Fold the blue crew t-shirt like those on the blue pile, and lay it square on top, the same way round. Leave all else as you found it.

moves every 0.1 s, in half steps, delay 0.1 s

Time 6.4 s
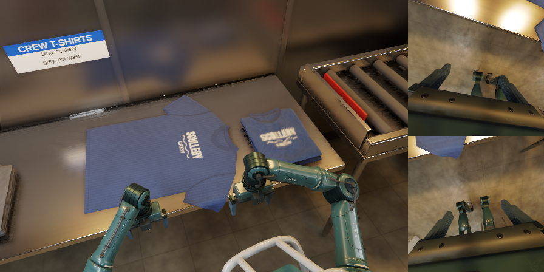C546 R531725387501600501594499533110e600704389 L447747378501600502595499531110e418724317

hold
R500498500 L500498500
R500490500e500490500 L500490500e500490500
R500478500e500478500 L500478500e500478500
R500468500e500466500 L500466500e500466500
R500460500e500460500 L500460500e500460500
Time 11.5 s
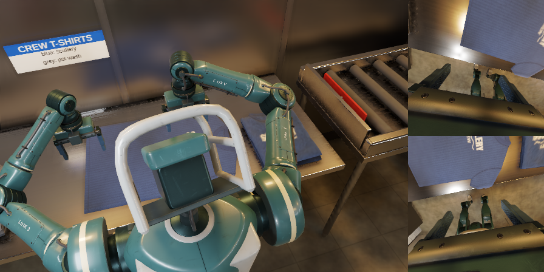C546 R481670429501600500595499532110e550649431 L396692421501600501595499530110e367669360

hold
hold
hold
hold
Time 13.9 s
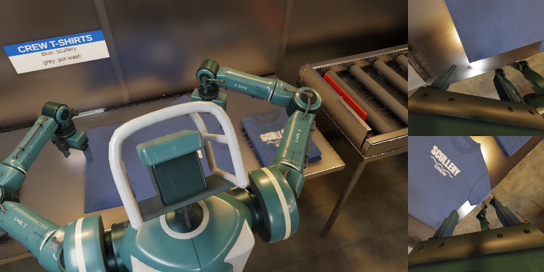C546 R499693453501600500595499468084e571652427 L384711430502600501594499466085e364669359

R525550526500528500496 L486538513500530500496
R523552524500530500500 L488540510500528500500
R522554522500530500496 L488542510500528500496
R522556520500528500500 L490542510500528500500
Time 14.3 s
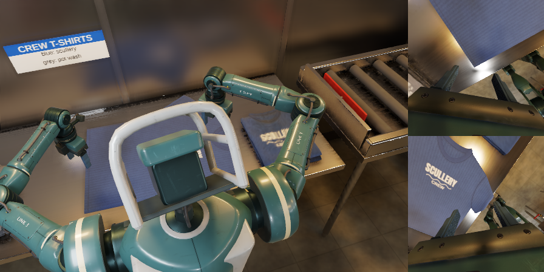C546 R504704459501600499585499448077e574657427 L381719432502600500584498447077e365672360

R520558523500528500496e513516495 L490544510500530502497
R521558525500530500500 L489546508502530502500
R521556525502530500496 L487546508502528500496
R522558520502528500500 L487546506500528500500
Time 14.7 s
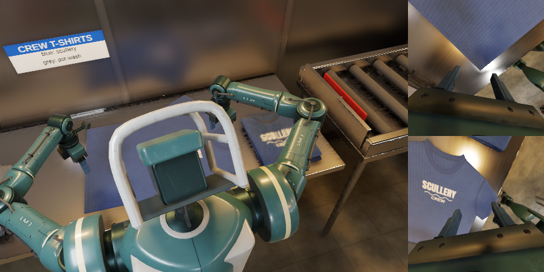C546 R509716465501600499572499431069e576661426 L379728435501600500571499429070e365676361

R520558521500528500497 L489544506500528500496
R520562521500530500500 L491548506500530500500e505512507
R516562519500528500496 L491548508500528500496e505508507
R515564517500528500500 L491550508500528500500e507514507
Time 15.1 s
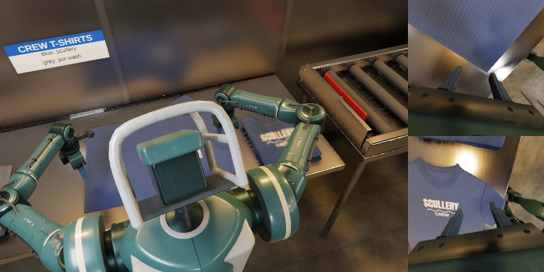C546 R514728469501600499556499417062e577666426 L376738436502600499554498416062e366679362

R515566517500528500500 L491548506500528500500
R513566518502522500500 L493550505500522500500
R509568517502516500500 L493552507500516500500
R507574515500512502500 L495560507502512500500
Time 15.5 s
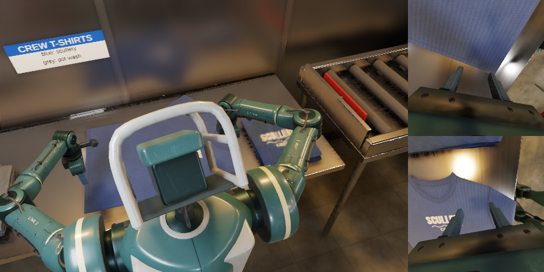C546 R517742473501600499539498408058e576672427 L374749437502600499537498407058e368683363

R508578511500512502503 L495564507502512502500
R510576510502512500500 L495564507500512502500
R510574510502510500497 L493560507500510500503
R508564509500508500500e482524503 L495550505500508500500
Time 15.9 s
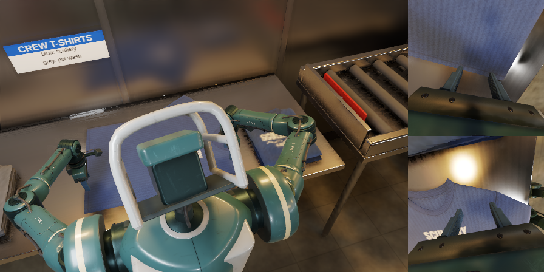C546 R520759476501600499530499405061e573679427 L373762439501600499528499404058e372689366

R507552505500508500500e484518503 L496538503500508500500
R504538501 L498528502500506500496
R504528499500504500500 L498522502
R502516500 L498512500502502500500
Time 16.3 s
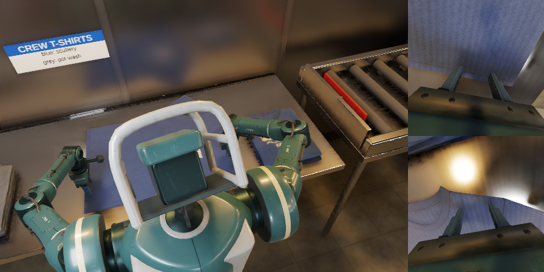C546 R521770478501600499525499403056e570684428 L373771440502600499523498403057e375693368

hold
hold
hold
hold
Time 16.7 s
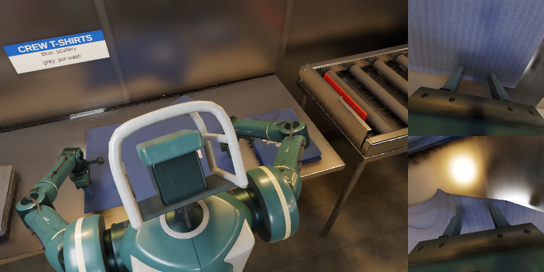C546 R521772477501600499524499403056e569685428 L372772440502600499522499402057e376693368

hold
R500502500 L500504500
R500508500 L502508500
R500514500 L504512497
R500516500 L506514497
R500514498 L504512497
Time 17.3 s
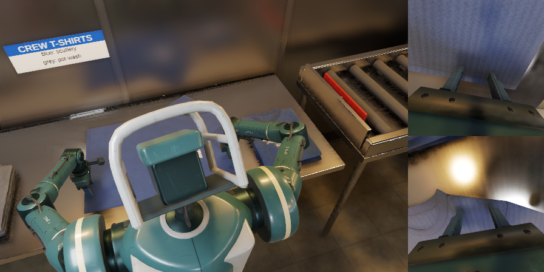C546 R521774478501600499524499403056e569685428 L373774440502600499522499402057e376694368

R500512498500500500500 L502512498
R500510498 L502512500498500500500
L502510498
R500508498
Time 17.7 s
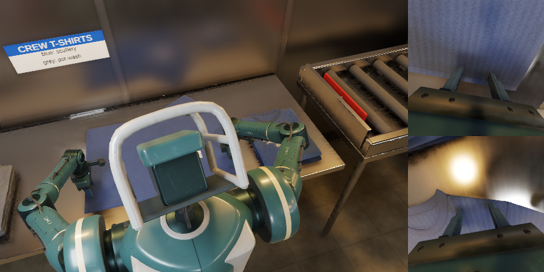C546 R521774478500600500524499403056e569686428 L373774439502600500522499402057e376695369

hold
L502508498
R500506498
hold
hold
L500506500
R502508500
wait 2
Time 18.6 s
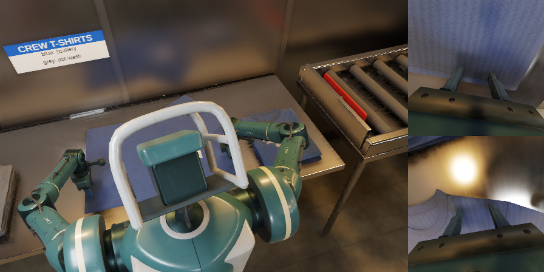C546 R521774478500600499524499403056e569686428 L373774439502600499522499402057e376695368

R500508498500500500494 L500508498500500500493
hold
hold
R502508500 L500508500
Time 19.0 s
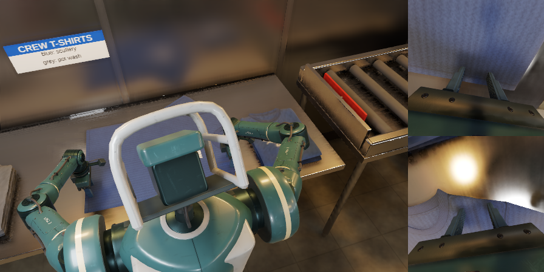C546 R521774478500600500524500403050e569686428 L373774439502600500522499402050e376695368

R502508500498500498495 L500508500498500500496
hold
hold
hold
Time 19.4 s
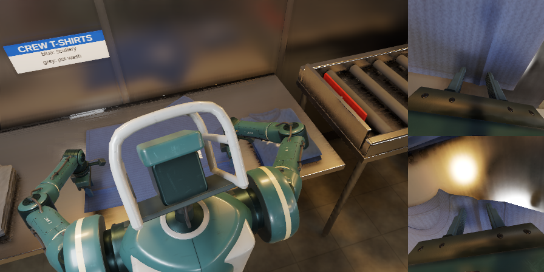C546 R521774478500600499524499403046e569686428 L373774439502600499522499403046e376695369

R502508498500500500495 L500506500500500500495
hold
L500508498
hold
R502506498500500498495 L500508498500500500495
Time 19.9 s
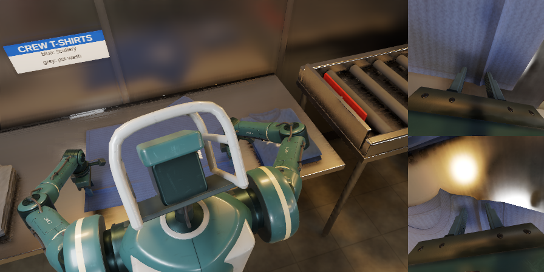C546 R521774478500600500524500403041e569686428 L373774439501600499522499403042e376695368

R502508498
R502508500
hold
R502508500498500500496 L500508500498500500495
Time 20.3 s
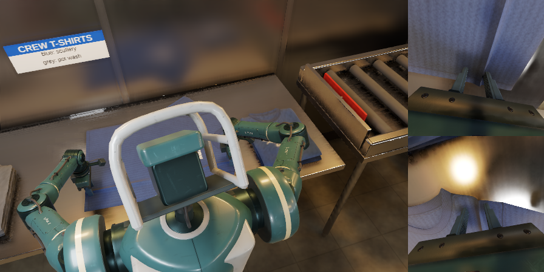C546 R521774478500600500524500403036e569686428 L373774439502600500522499403037e376695368

hold
hold
hold
R502508498500500498494 L500508498500502500495
hold
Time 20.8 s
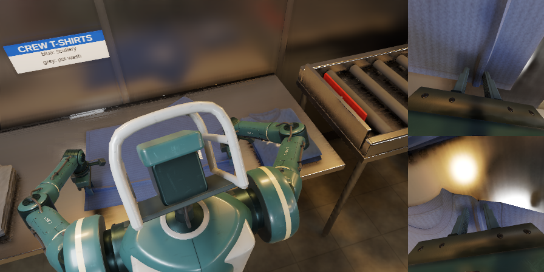C546 R521774478500600499524499403032e569686428 L373774439501600499522499403032e376695369

hold
hold
R502508500498500500496 L500508498498500500495
hold
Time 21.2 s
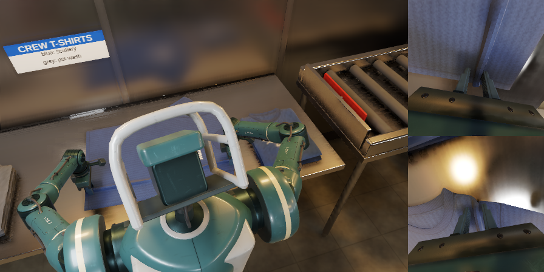C546 R521774478500600500524500403024e569686428 L373774439501600500522499402024e376695368

R502508498500500498500
L500508500500500500500
R502508498500500498494 L500508500500500500495
hold
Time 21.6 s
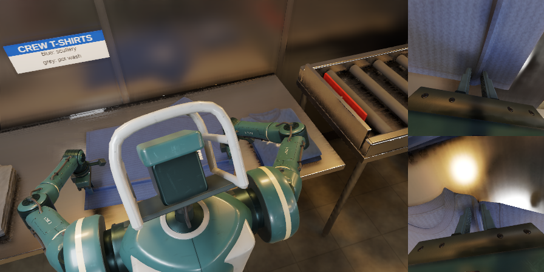C546 R521774478500600500524500403019e569686428 L373774439501600500522499402019e376695368

hold
R502508500
R502508500498500500495 L500506498498500500494
L500508498
hold
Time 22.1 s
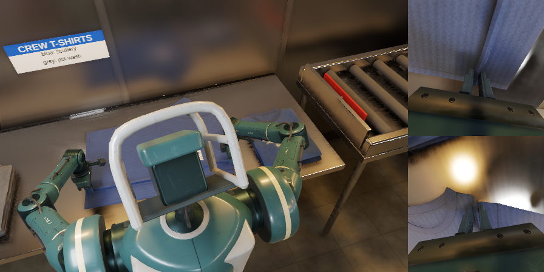C546 R521774478500600499524499403014e569686428 L373774439501600499522499402013e376695368

hold
R502508498500500498495 L500508498500500500496
hold
hold
hold
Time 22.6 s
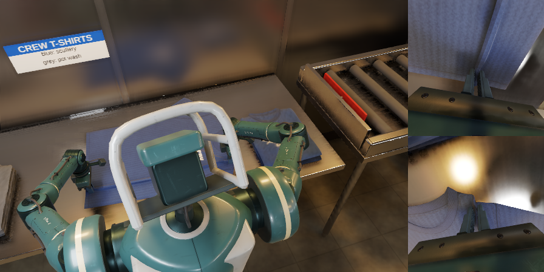C546 R521774478500600500524500403009e569686428 L373774439501600500522499402009e376695368

R504508497498500500497 L500508498498500500497
hold
hold
hold
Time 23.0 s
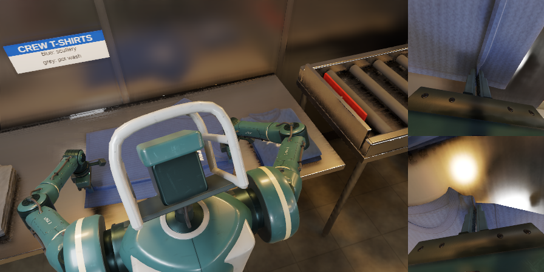C546 R521774478500600499524500403005e569686428 L373774439501600499522499403005e376695368

hold
L498508498500500500490
hold
L500508498
hold
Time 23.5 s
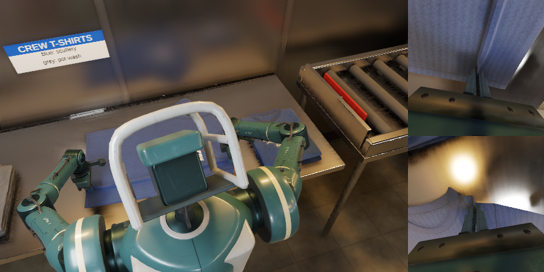C546 R521774478500600499524500403005e569686428 L373774439501600500522500403004e376695368

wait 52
L500506498
R504502499 L498502500
R504494497 L498494500
R504484499500498498500 L500482500498500498500
R502472500 L500470500
R498462502502498498500 L500460502500500500500
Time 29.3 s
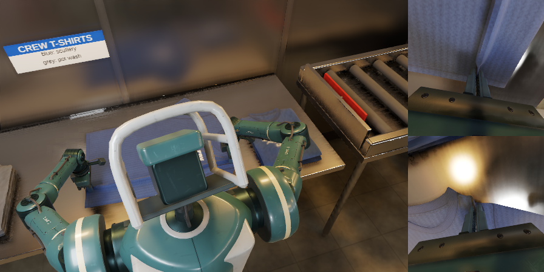C546 R521772477500600499524499403004e570685427 L373773439502600499522499403004e376694368

R496456503504500499500 L500454502502500502500
R498452502506500501500 L498450500507500503500
R500450502509498502500 L498448498509500502500
R498446502509498502500 L500446498509500502500
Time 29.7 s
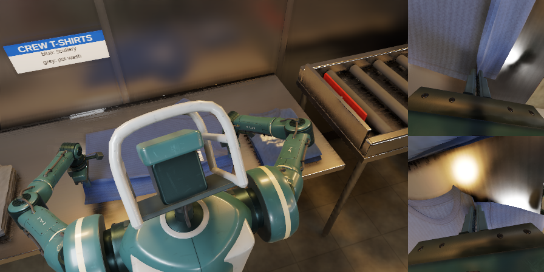C546 R521763478501600502525502403004e573680427 L373763440501600501522501403004e372690365

R498444500509500502500 L501446496509498502500
R500444500509500502500 L501446496509498502500
R502446500509500502500 L499448496508500501500
R502446502511498502500 L499446496510500500500e480470477
